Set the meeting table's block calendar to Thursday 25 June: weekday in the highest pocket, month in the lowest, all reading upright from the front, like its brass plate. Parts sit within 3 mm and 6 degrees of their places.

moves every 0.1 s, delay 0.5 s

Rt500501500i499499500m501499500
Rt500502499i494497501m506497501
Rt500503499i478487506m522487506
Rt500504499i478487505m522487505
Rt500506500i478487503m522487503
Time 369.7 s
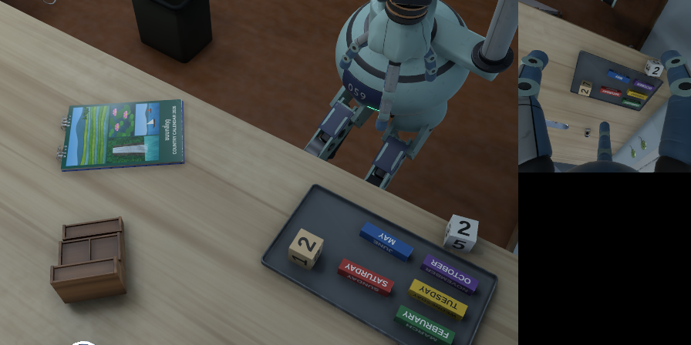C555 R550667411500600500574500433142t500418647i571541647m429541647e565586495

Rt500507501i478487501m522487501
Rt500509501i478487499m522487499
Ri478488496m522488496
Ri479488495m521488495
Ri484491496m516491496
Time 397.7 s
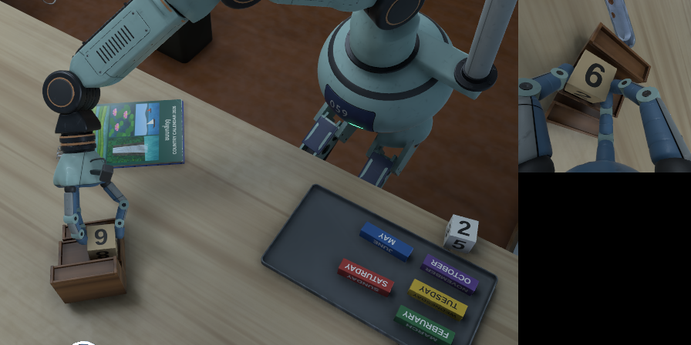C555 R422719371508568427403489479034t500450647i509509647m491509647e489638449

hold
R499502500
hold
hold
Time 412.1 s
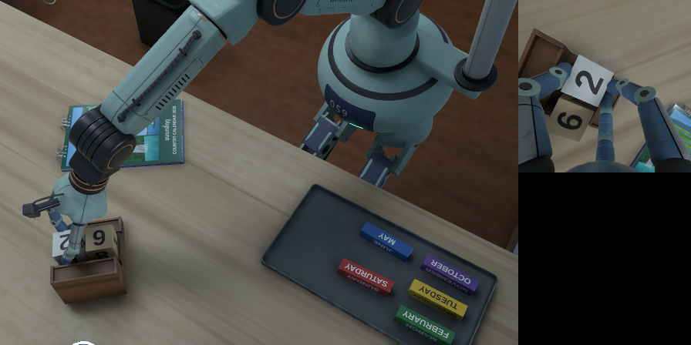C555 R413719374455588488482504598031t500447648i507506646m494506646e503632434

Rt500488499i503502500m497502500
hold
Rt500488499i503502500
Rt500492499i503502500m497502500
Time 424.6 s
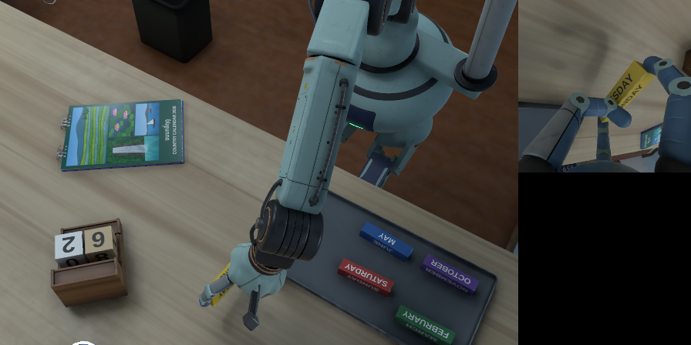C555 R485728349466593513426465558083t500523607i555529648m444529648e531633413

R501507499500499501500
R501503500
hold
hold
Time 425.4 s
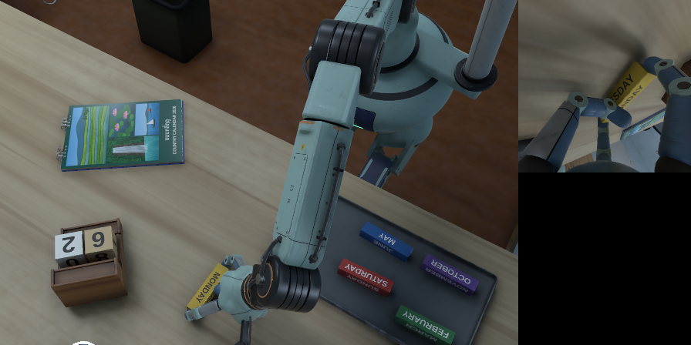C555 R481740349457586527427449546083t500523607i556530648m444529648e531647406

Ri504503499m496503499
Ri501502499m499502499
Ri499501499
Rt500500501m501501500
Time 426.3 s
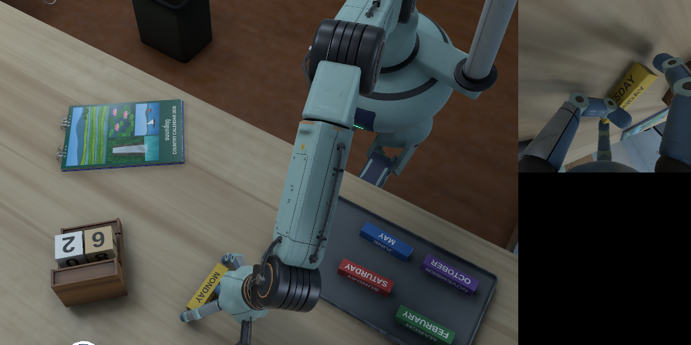C555 R481740349457586527427449546097t500523607i563536647m437536647e531647406

R501493499499500498500t500500502
R503488499498500496500t500500501
R502486500494500490500t500500498
R500488501491500485500
R498488501488501481500
R498489501487501478500t500500499
R497488502487500477500
R495489502486500478500
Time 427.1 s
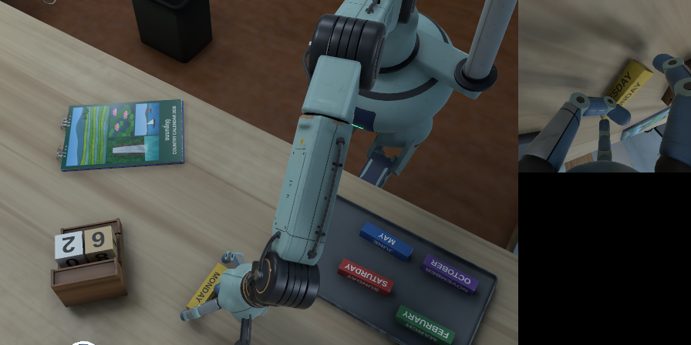C555 R482737349461589524425454547096t500523609i563536647m437536647e530642409

R494490503486501478500
R494491503487501478500
R493491504486500478500t500500501
R492492505486500477500
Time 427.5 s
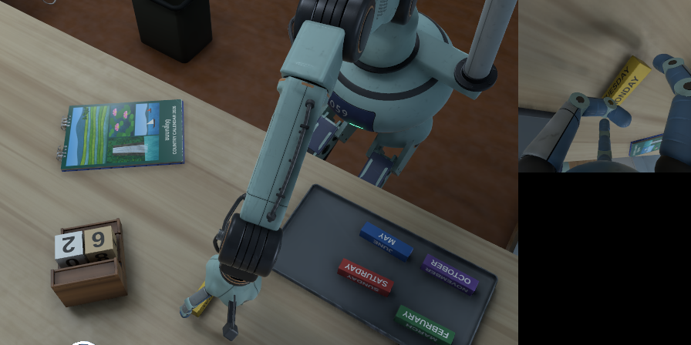C555 R482732349488599508417486553097t500523607i563536647m437536647e523634417

R491492505486500478500t500500502
R492493504487500479500
R493494504489500481500t500500502
R494496505490500484500t500500501
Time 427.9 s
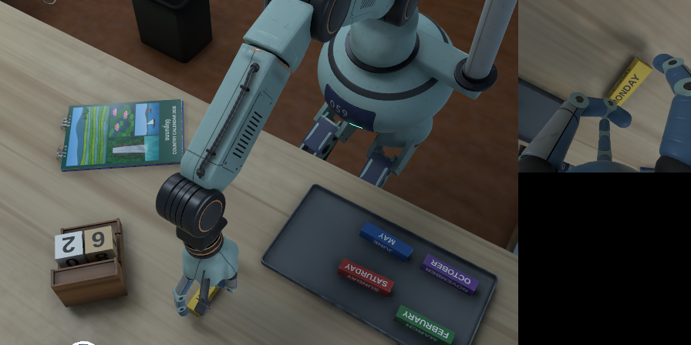C555 R481728350519597488418523553097t500523606i563536647m437536647e514633423

R495499504492500488500t500500498
R496500503495500492500
R498500502498500496500
Rt500500499
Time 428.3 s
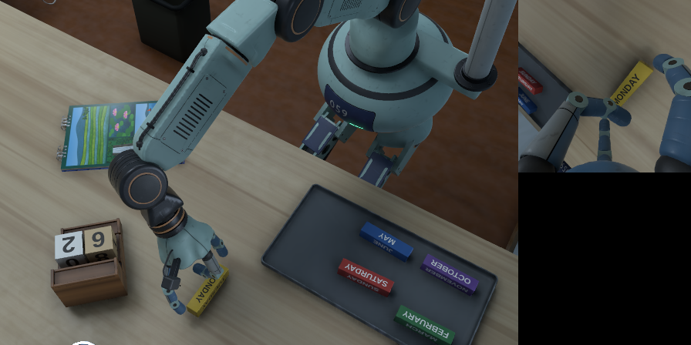C555 R479724351547583470431556545097t500523609i563536647m437536647e504639428

hold
hold
R501506498500500499500
R503512496
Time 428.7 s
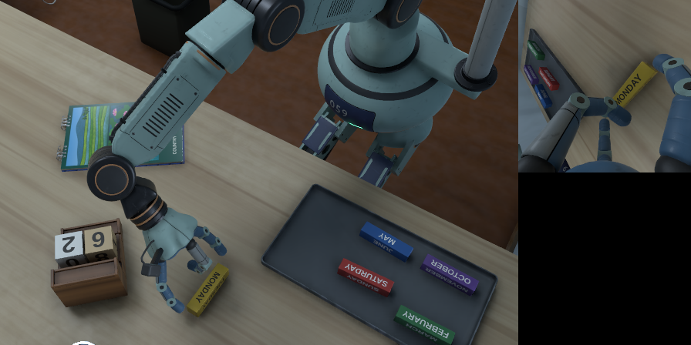C555 R477723352559571462440570539097t500523607i563536647m437536647e499644429

R504514496t500500501
R504513497499499500500
R503511499t500500502
R502508500500500500500
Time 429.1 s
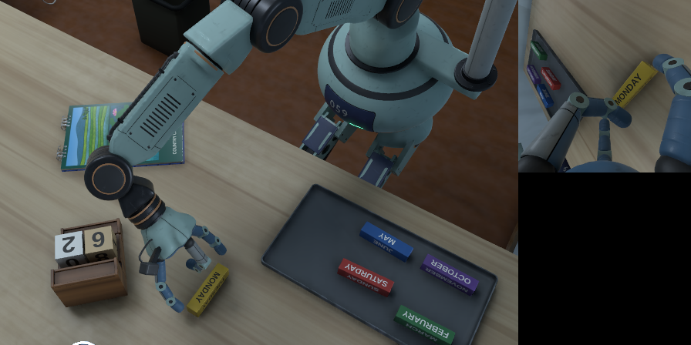C555 R477724352559571462441571539097t500523606i563536647m437536647e499645429

Rt500500502
R501501500t500500501
Rt500500498
Rt500499498
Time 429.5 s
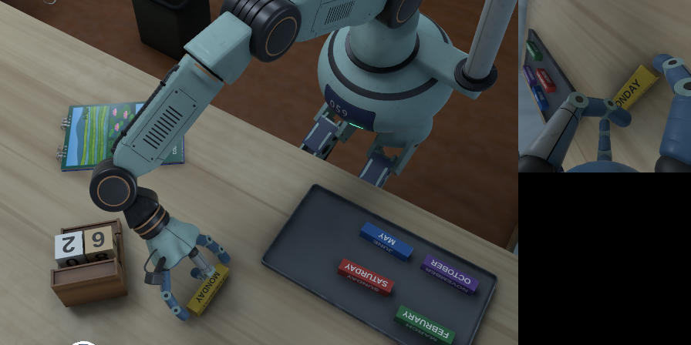C555 R479729351560570462441571538097t500523608i563536647m437536647e499648428

Ri495498500m505498500
Rt500500498i488494502m512493502
Ri488494502m512493502
Rt500500499i488493501m512493501
Ri488494501m512494501
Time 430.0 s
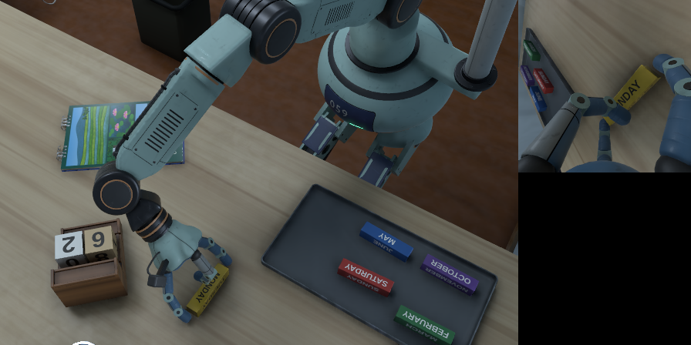C555 R479730351560570462441571538097t500523608i563536647m437536647e499648428

Rt500500501m512496501
Ri488498501m512498501
Rt500500501
Rt500500502
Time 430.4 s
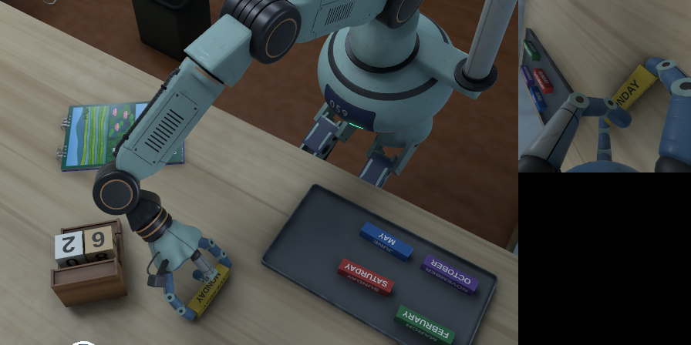C555 R479730351560570462441571538084t500523606i556531648m444530648e499648428

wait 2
R499489500
R498477499500501501500
R495466498500504502500
R490460497501507503500
R475461497502513504500
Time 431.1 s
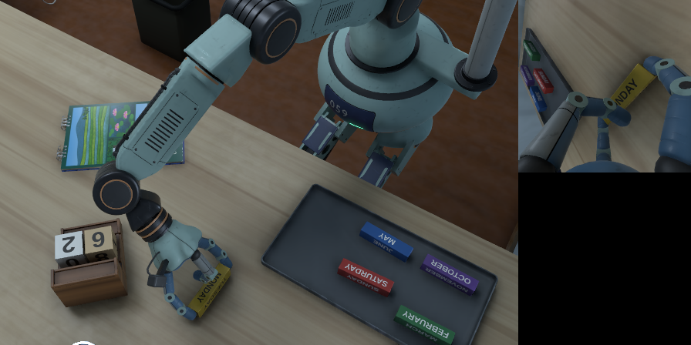C555 R479730351560570462441571538083t500523609i556529648m444529648e499648428

R460467496503517504500
R451477496503520504500
R447485495503523503500
R446488497502524502500
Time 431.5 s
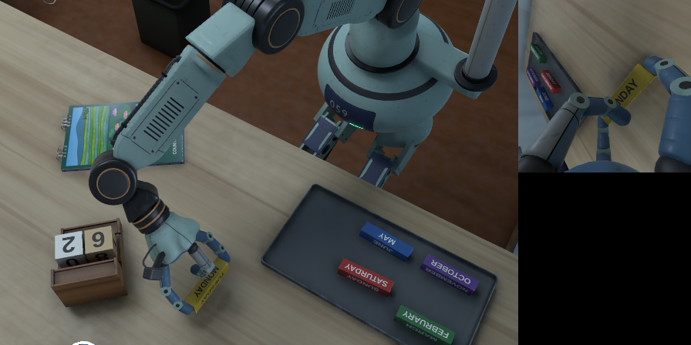C555 R477719350557571459441570541083t500523609i556529648m444529648e501640430

R446487501501524502500
R448487503500522502500
R452489503499520503500
R460495502498515503500
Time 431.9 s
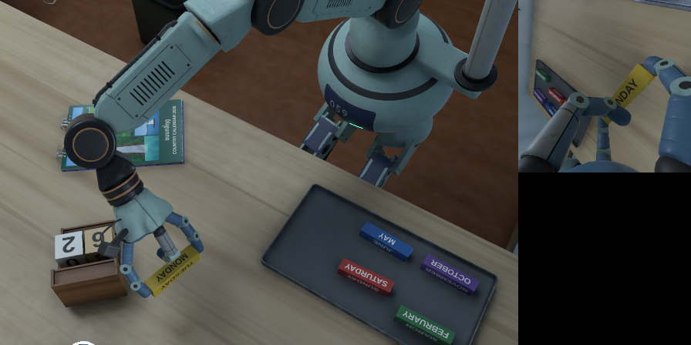C555 R459707348540576450450564558083t500523609i556529648m444529648e498639434

R468502501498511502500
R481512498499507500500
R492517497500504499500
R499511498500502499500
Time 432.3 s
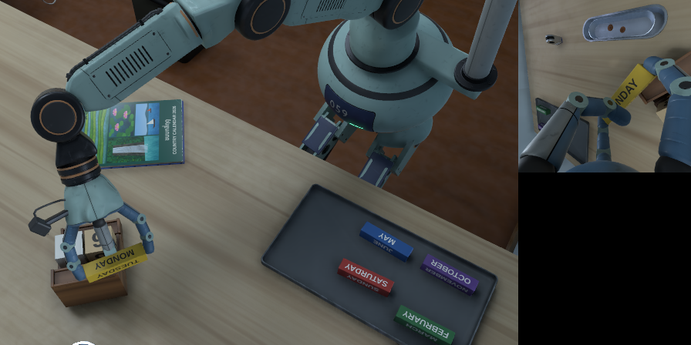C555 R436701349520578441471562573083t500523609i556529648m444529648e493645437

R500504499
hold
R500500500
R500500500
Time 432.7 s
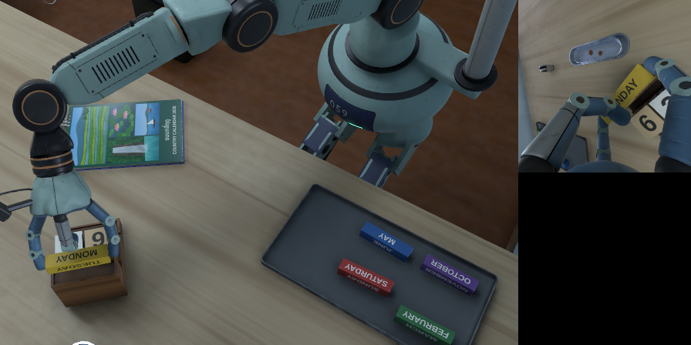C555 R424703349511577438481563575083t500523609i556529648m444529648e489653437

R500503500501501501500
R500507500502501501500
R501507500
R501506501
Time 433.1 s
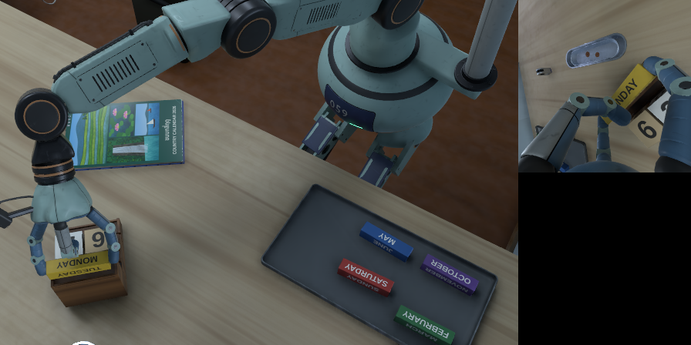C555 R424705348510577437482563575083t500523609i556529648m444529648e489653437

R501503500
R502502499
R502501498
R502500499
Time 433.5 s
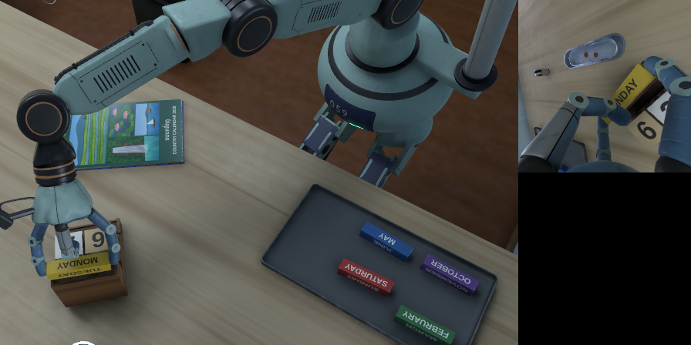C555 R424707349509578439483562577083t500523609i556529648m444529648e490653436

R501502500499500499500
R500503501497500497500
R498504502496500496500
R498504502497500497500
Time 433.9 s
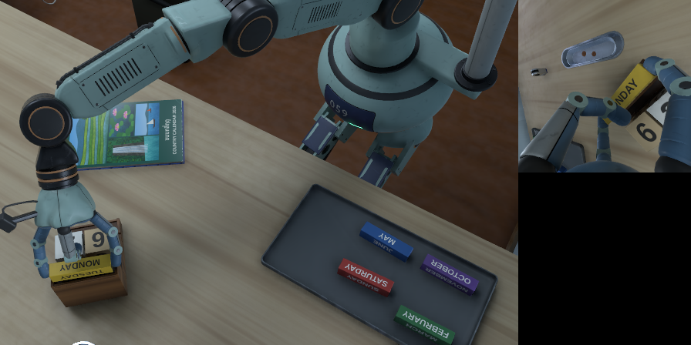C555 R425708348509578439482562577083t500523609i556529648m444529648e490652436

R498503501498500498500
R498503501498500498500
hold
hold
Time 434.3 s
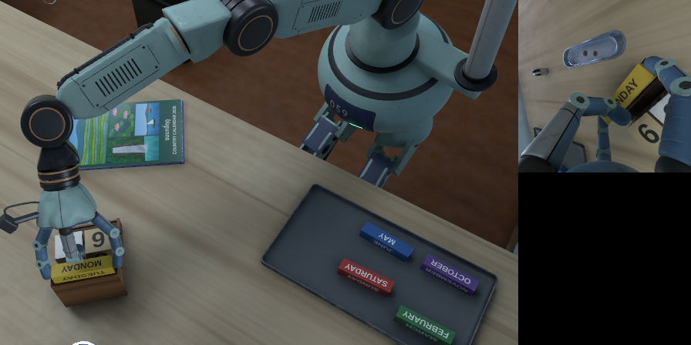C555 R425709348511576437484564575083t500523609i556529648m445528648e489653437

hold
Ri506503500m494503500
Ri507504499m493504499
Ri508505499m492504499
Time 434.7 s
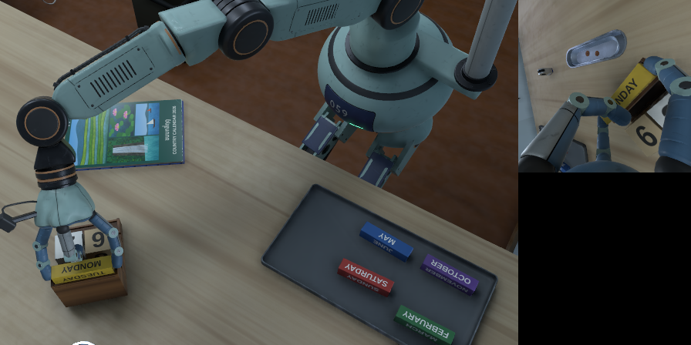C555 R424710349514574434486567573083t500523609i556529648m445528648e488656438

Rt500501501i506504499m494504499
Rt500501500i502503499m497504499
Rt500500498m500503500
Rt500499499i499501500m501502500
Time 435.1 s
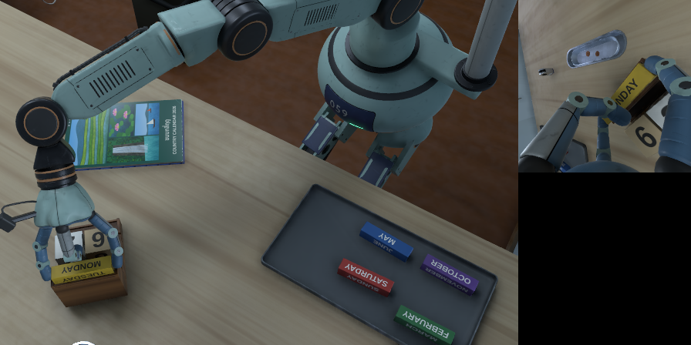C555 R424710349514574434486567573088t500523609i560531648m441531648e488655438

Rt500499499i499501500m501501500
Rt500499498
hold
Rt500500499
hold
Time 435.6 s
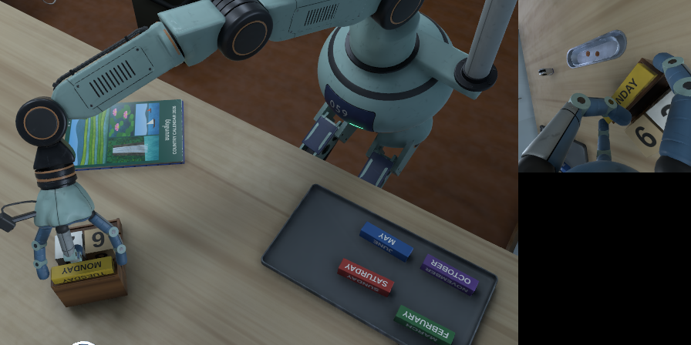C555 R424710349514574434486567573096t500523607i563536647m437536647e488655438

R500499501t500500501
R500491503t500500501
R501481506t500500502
R507472508500498500500
R515469508501495500500t500501502
R531480504504490499500
R545494498505486499500
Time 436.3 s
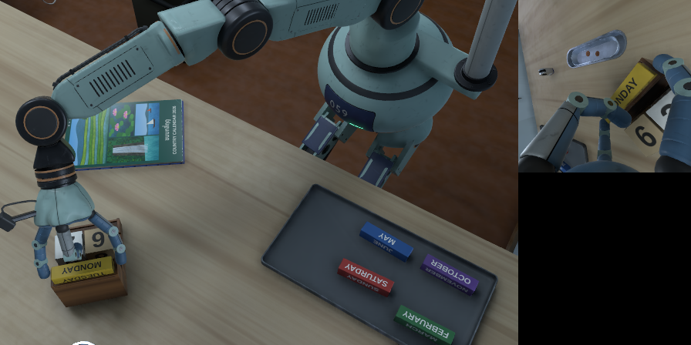C555 R424709349514574434486567573096t500523607i563536647m437536647e488654438

R553502496505482499500t500499498
R555504497505479499500t500499499
R555505497505476500500t500499499
R555505497504475501500t500500498
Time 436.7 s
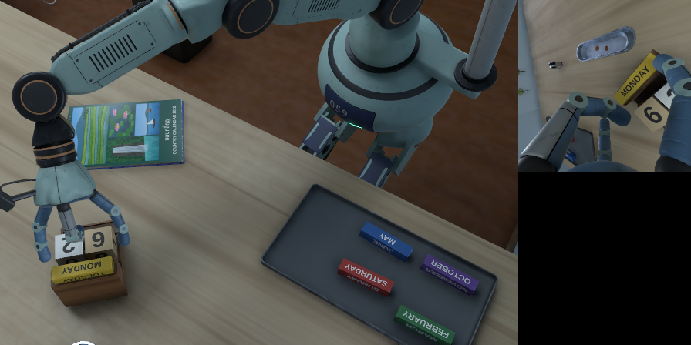C555 R431698352519575437481566573096t500524609i563536647m437536647e492643439

R555505498503474500500
R555504500502473500500t500500499
R555505502501472500500
R553505503501472499500t500500501
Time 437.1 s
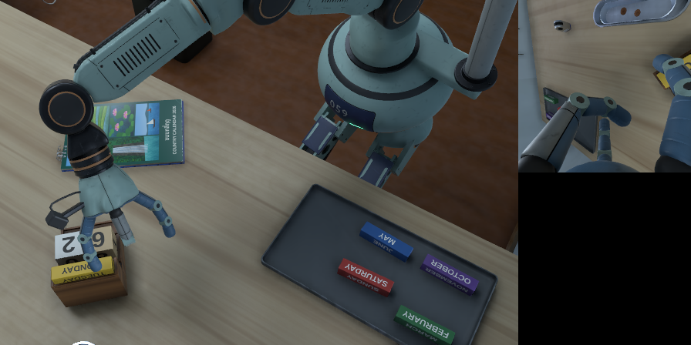C555 R455699351536579450460561568096t500523608i563536647m437536647e500635435

R550505505501473498500
R548506507501472498500t500500502
R548505509500471498500
R548504510500471497500
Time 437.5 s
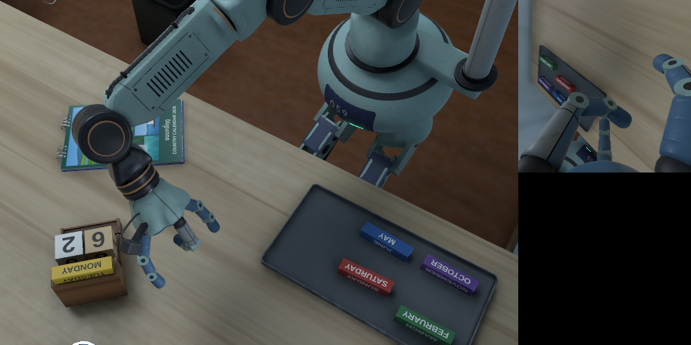C555 R480701351551581470436559549096t500523606i563536647m437536647e507631431

R546502511500472495500t500501502
R546502512500472494500t500501501
R544503513501472494500t500500498
R543502514501473494500t500499499
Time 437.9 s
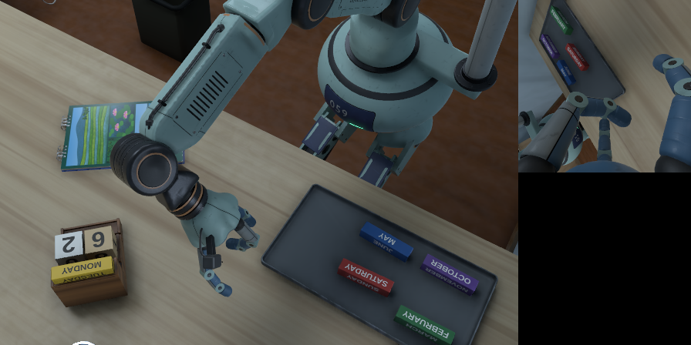C555 R501703355560580494422560519096t500523608i563536647m437536647e514630425

R543502514501473493500t500499499
R543501515502473492500t500500498
R543502514503474492500t500500498
R544504512503476491500t500500499
